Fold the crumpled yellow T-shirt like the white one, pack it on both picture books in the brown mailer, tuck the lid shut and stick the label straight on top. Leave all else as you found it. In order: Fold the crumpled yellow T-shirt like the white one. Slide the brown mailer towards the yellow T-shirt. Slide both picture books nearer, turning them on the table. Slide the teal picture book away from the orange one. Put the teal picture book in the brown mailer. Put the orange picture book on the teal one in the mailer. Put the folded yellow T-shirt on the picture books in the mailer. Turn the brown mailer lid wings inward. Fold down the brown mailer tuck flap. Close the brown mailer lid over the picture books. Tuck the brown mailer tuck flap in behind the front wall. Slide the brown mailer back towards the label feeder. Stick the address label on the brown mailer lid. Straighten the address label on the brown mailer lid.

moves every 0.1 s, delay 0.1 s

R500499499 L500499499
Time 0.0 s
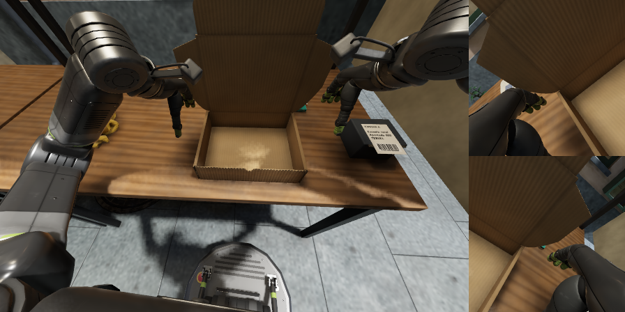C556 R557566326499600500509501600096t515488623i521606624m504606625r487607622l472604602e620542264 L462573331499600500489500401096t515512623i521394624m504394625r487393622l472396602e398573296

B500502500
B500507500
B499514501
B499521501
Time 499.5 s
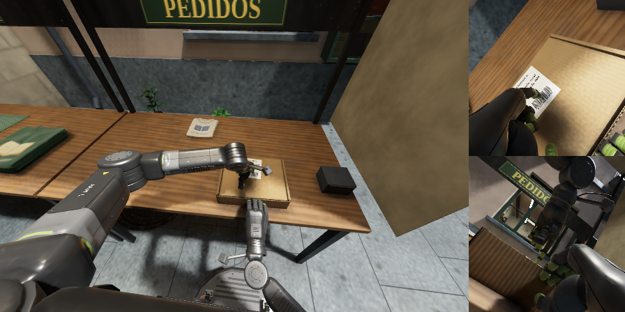C546 R514649321504554584503416554021t515529624i521565625m504565625r488566621l472568610e568634213 L509639343491598483456481412050t516483606i519379616m506456574r490460566l478461559e425583314

Rm501503501 L494504486498506501500
L496503489498504501500
L498503493498503501500
hold
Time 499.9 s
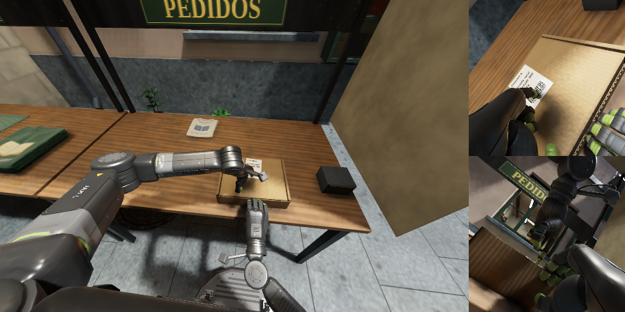C546 R514649322504554584503416554020t515529624i521565625m504565625r488566621l472568610e568634213 L507640339491598484451481415050t516483606i519379616m506456574r490460566l478461559e421583313

hold
Rm500504501
hold
Rm499504501
hold
R500498498 L500500499
R501495493 L499494499e501493503
R502492488 L499489500
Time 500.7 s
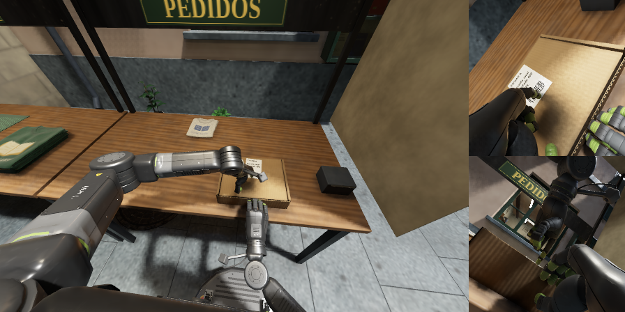C546 R514648321504554584503416554022t515529624i521565625m504567626r488566621l472568610e568634213 L507639339490598483450481416050t516483606i519379616m506456574r490460566l478461559e421583313

R502490485m500498500 L499485501i500503501
R502489485m500497499 L500484501
R502490485e506496490 L500483501
R502493489e506497493 L500486501
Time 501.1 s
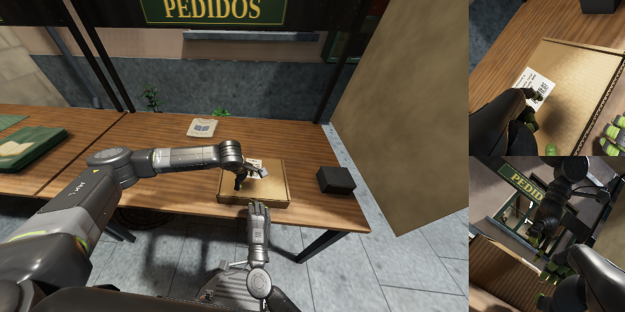C546 R515645316504555584503416555021t515529624i521565625m504566626r488566621l472568610e569633209 L506634339490598482450479416047t516483606i519384618m506456574r490460566l478461559e420580314

R501496494e504498497 L500492501
hold
hold
hold
hold
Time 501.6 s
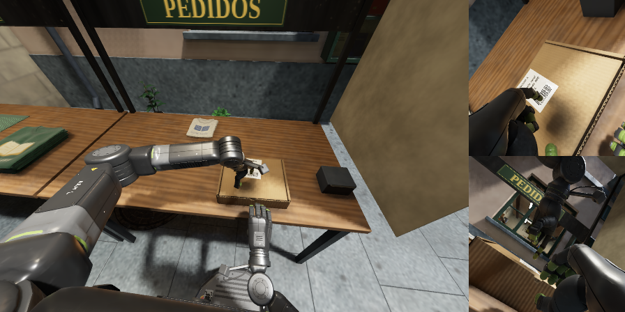C546 R515644313504555584503416554021t515529624i521565625m504565625r488566621l472568610e571632207 L506632339489598482450479416047t516483606i519384618m506456574r490460566l478461559e420579315

hold
hold
R501499500
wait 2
R500500500
hold
R501499500t500496500i500503500m500503500r500503500l500503500 L500498500t500502505i496521504
R506494498499500500500t500491500i500509500m500508500r500509500l500508500 L494493500502501498500t501508513i496522507
R514489495498499500500t500486500i500514500m500513500r500511500l500513500 L486485501505502497500t498519517i497513506
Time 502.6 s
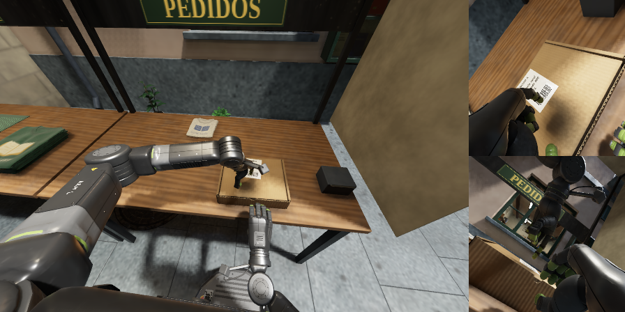C546 R516643313504555584503416555024t515527624i521566625m504567625r488567621l472569610e571632207 L506632339489598482450479416043t516484609i517395621m506456574r490460566l478461559e420579314

R523482492497499500500t500483500i500517500m500515500r500512501l500517500 L475477501508503495500t500525512i499496502
R531478491496498500500t500482500i500518500m500517500r500515501l500517498 L467473500511504493500t499520504i500491499
R536475491496498500500t500481500i500518500m500518500r500517501l500516496 L462473500512505492500t502512500
R538475492496498500500t501485501i500517500m500519500r500517500l500514495 L460476500512505491500t499505499
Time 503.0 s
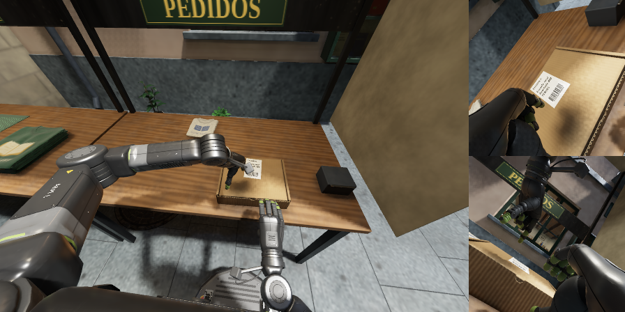C546 R525637311502558581502419558063t515508625i521587625m504585625r488584623l472589609e577629202 L497624340496600494445493417068t516509624i515395624m506456574r490460566l478461559e409576311

R539476493496498500500t500483499i500513500m501518500r500517499l500513494e541479493 L459479501511504492500e448489467
R540477495496497500500t500489498i500508499 L458484502511503492500e450488463
R541478497495497500500i500505499r500509499 L459487502510502493500i500498499
R542479499495497500500r500505500 L460490502509501493500
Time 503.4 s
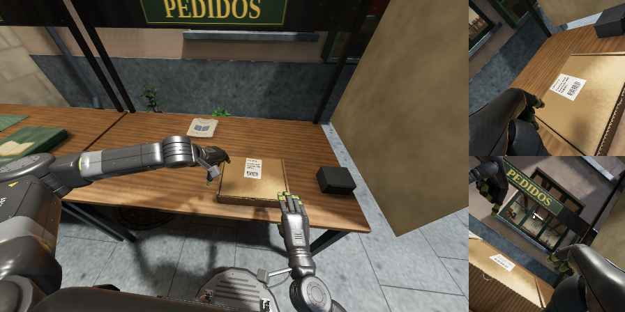C546 R539628308499563578500422563096t515490624i521603625m504606626r487603622l472604603e593621199 L482616341507599509441511420071t515513623i515396624m506456574r490460566l478461559e390572299

R542479501495497500500r500503500 L460490502509500493500
R542481503495496500500 L459492502509500493500
R539483505495497500500 L462494502508500494500
R534486506496498499500 L468497502506500495500
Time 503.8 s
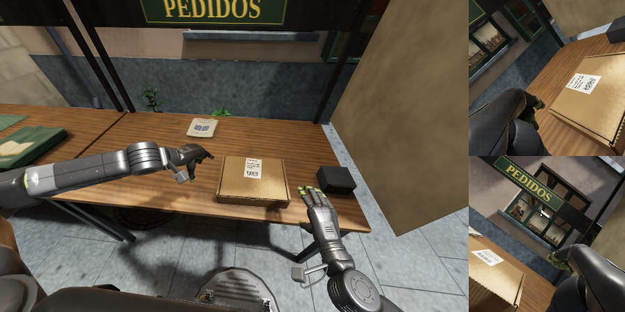C546 R555621308495568573497427568096t515488623i521606624m504606625r487607622l472604602e612606201 L467612342516596521442526423070t515513623i515399625m506456574r490460566l478461559e375568282

R526489506497499499500 L475499502505500496500
R518492505498499500500 L482500502504500497500
R510496504499499500500e508484502 L489500501
Re502494499
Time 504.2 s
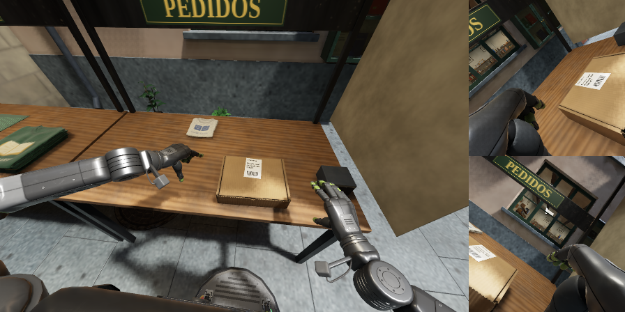C546 R564617310494571571495429570096t515488623i521606624m504606625r487607622l472604602e624590205 L458611343521594527444534425070t515513623i515399625m506456574r490460566l478461559e368565271

R501500501
hold
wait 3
L501499502
L501500503
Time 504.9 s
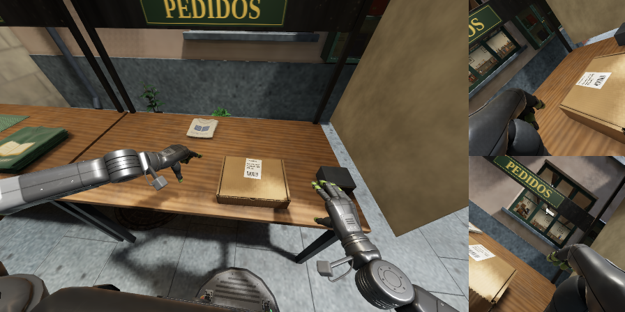C546 R564618310494571571495429570096t515488623i521606624m504606625r487607622l472604602e625589205 L457612343521594528444534425070t515513623i515399625m506456574r490460566l478461559e367564270

hold
hold
hold
hold
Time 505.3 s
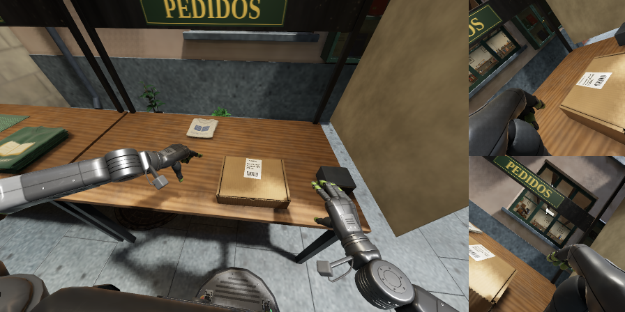C546 R564618310494571571495429570096t515488623i521606624m504606625r487607622l472604602e625589205 L458612343521594527444534425070t515513623i515399625m506456574r490460566l478461559e368565270

hold
hold
hold
hold
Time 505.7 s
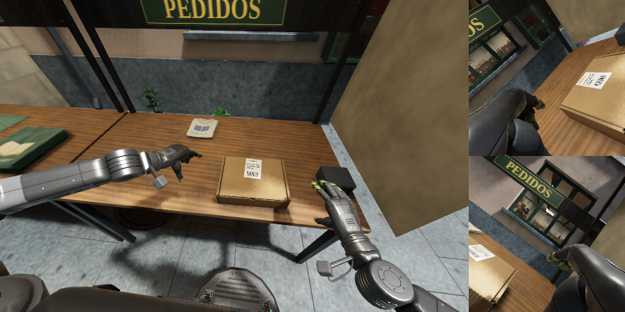C546 R564618310494571571495429570096t515488623i521606624m504606625r487607622l472604602e625590205 L458612343521594527444534425070t515513623i515399625m506456574r490460566l478461559e368565270

hold
hold
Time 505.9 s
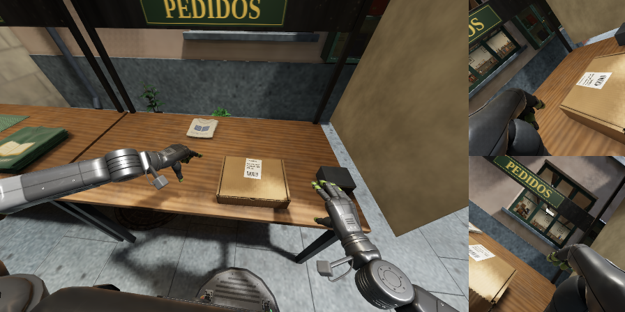C546 R564618310494571571495429570096t515488623i521606624m504606625r487607622l472604602e625590205 L458612343521594527444534425070t515513623i515399625m506456574r490460566l478461559e368565270

hold
hold
hold
hold
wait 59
done
